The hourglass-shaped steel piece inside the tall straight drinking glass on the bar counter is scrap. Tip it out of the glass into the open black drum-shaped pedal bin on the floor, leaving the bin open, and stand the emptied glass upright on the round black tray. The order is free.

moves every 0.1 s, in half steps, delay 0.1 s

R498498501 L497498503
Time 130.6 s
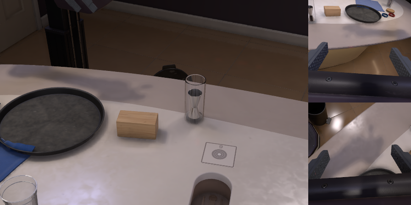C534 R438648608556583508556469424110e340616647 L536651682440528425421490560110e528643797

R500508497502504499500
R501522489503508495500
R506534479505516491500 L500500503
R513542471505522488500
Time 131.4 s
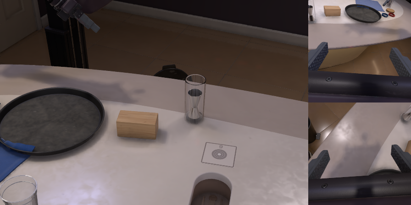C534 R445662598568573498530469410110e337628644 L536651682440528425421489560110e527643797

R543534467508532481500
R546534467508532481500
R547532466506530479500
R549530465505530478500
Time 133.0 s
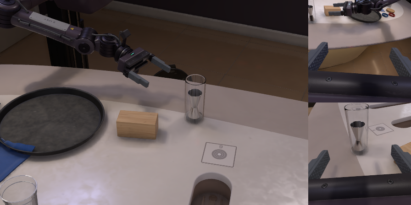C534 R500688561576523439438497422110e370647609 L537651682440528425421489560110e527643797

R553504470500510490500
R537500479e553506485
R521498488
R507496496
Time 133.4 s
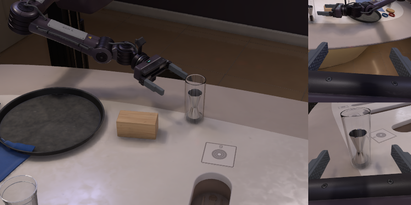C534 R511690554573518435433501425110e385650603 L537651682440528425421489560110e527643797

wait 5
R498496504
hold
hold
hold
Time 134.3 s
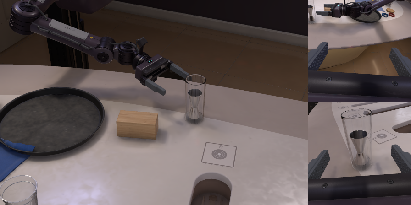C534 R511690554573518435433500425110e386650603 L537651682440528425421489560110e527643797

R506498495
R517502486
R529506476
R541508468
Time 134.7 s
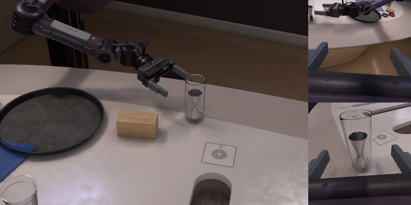C534 R514690552573518435433500425110e388651603 L536651683440528425421490560110e527643797

R546510462
R548512461
R542510466498500501500
R534506472
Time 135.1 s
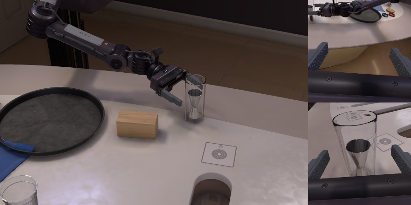C534 R525693542573518435433500425110e400653601 L537651682440528425421489560110e527643797

R523502481
R515502490
R509500495 L497498503
R505498496
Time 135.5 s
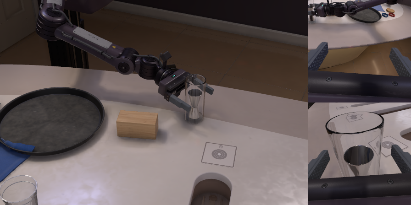C534 R530695538573518435434500425110e407655602 L537651682440528425421489560110e527643797

R502498499
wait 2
R498498504500500500460
R498498504500500500460
R498496501500500500460
R498496501
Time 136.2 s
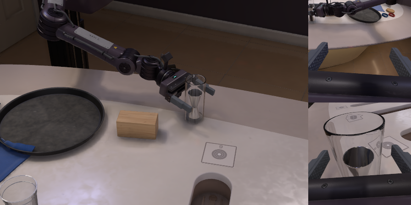C534 R531695538573518435433500425110e409656602 L537651682440528425421489560110e527643797

hold
R498498504500500500460
R498498504500500500460
R498498504500500500460
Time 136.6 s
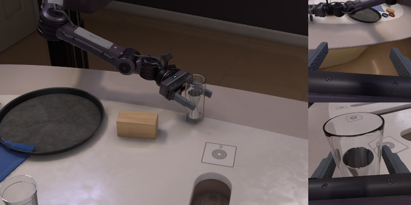C534 R531695537573518435433500425070e409656602 L537651682440528425421489560110e527643797

R500496503500500500460
R498496501500500500460
R498496501500500500490
R498496501499500498490
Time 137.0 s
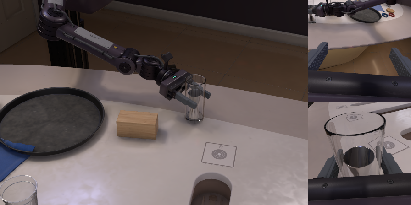C534 R531695538573519435433500425062e409656602 L537651682440528425421489560110e527643797

R497494503499500498490
R498482504
R500464503
R500446503
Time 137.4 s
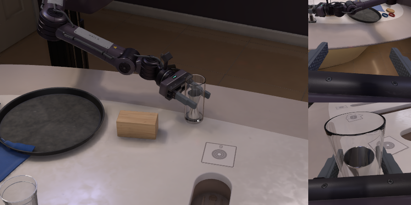C534 R531694537573518435434500425062e408655602 L537651682440528425421489560110e527643797

R498438504
R497446505
R498464504
R498480501
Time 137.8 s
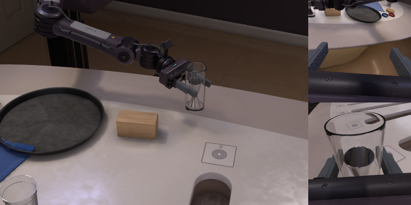C534 R531683538573518435434500425062e406652601 L536650682440528425421490560110e527643797

hold
hold
hold
hold
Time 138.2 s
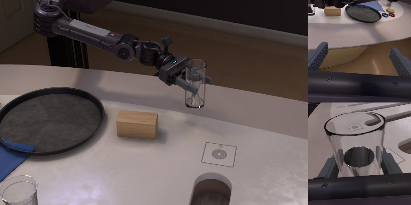C534 R531681537573518435434500425062e405651601 L537651682440528425421489560110e527643797

hold
hold
R498496507
hold
R498494504
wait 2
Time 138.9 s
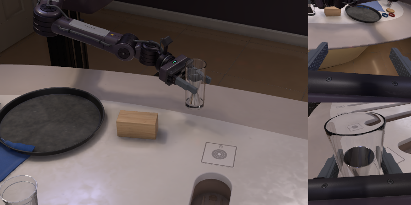C534 R530681538573518435433500425062e405651601 L537651682440528425421489560110e527643797

R503490523500494500500
R507484543500488500500
R512478568500480500500e489488499
R515476591500472500500e486484499
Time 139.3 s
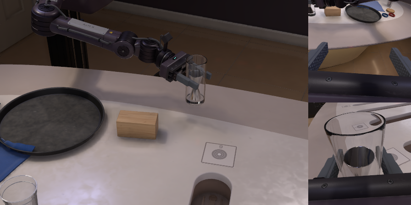C534 R532679544577518439438500421062e403651601 L537651682440528425421489560110e527643797

R516476604500468500500e484492500
R516482611500466500500
R515488615500464500500
R512490615500464500500
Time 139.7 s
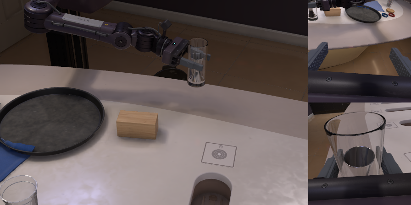C534 R536676567590519460460500408062e398649601 L536651682440528425421490560110e527643797

R509496615499464498500
R506502614499464498500
R502506615500462500500
R502510615500464500500
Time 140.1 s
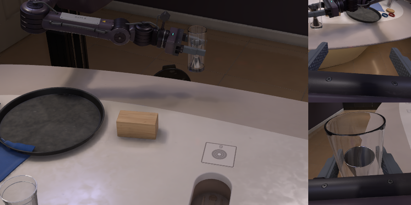C534 R538676592597518486486500401062e395649602 L537651682440528425421489560110e527643797

R499516615500464500500e512500498
R496522615500464500500e517502499
R494524612500464500500e520508499
R492530610500466500500e524506498
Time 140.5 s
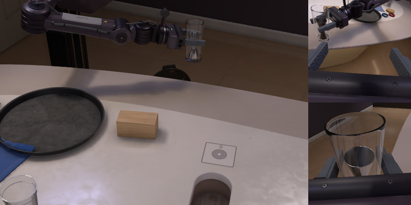C534 R538681617597518514514500401062e395649602 L537650682440528425421489560110e527643797

R490532607500466500500e527508498
R487534607501466502500
R484538604507468505500
R482542603512470508500
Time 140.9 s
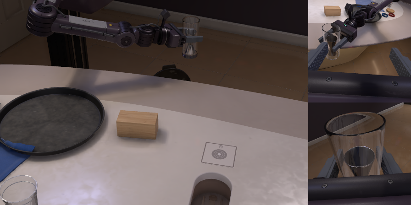C534 R536689640590519539539502408062e400651601 L537651682440528425421489560110e527643797

R481546599513472513500
R481548596514472514500
R478550593517474517500
R477552589517476520500
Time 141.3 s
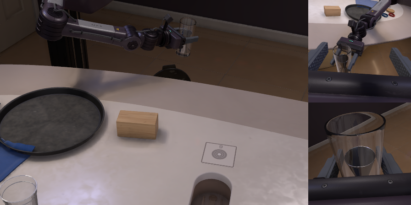C534 R532700662577521560557516420062e408655602 L537651683440528425421489560110e527643797

R478550586515476521500
R475552583513476523500e554516512
R474554581512478524500
R475556580510480525500
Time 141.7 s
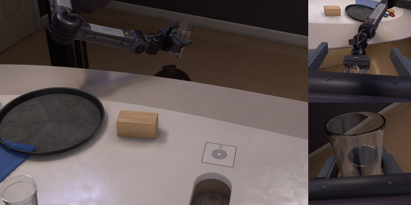C534 R527712681561525575566536434062e418660604 L537651683440528425421489560110e527643797

R472560580510480528500
R471562578509480526500
R468566578506480526500
R467568576506480526500
